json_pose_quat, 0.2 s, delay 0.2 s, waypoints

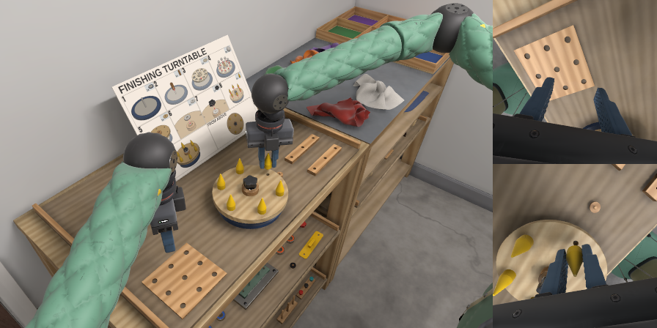R 712 74 105, 0 0 -100, -50 -87 0, 21. L 643 403 133, 0 1 -100, 93 -36 -1, 55. Camera 161 564 761, 59 -45 -67, -61 -80 0
{"right": {"position": [0.712, 0.074, 0.105], "rotation": [0.002, 0.966, -0.260, 0.000], "gripper": 0.021}, "left": {"position": [0.643, 0.403, 0.133], "rotation": [0.004, -0.824, -0.567, -0.001], "gripper": 0.055}}

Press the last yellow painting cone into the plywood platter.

{"right": {"position": [0.711, 0.074, 0.105], "rotation": [-0.001, 0.965, -0.261, -0.001], "gripper": 0.000}, "left": {"position": [0.642, 0.403, 0.134], "rotation": [0.003, -0.823, -0.567, 0.002]}}
